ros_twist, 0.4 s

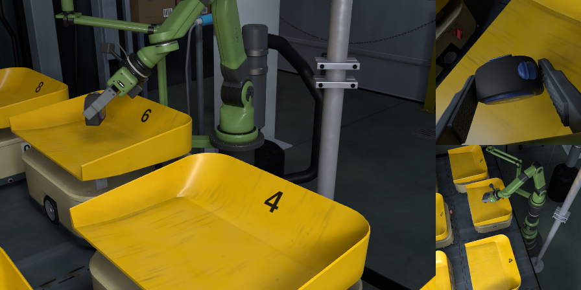R 319 -334 257, 5 -75 -66, -100 -5 -3, 71. Camera 1384 27 614, -92 -6 -38, -6 100 -1

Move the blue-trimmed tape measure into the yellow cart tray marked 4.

twist: {linear: {x: 0.010, y: 0.008, z: 0.015}, angular: {x: -0.01, y: 0.00, z: 0.01}}
gripper: {position: 0.053}
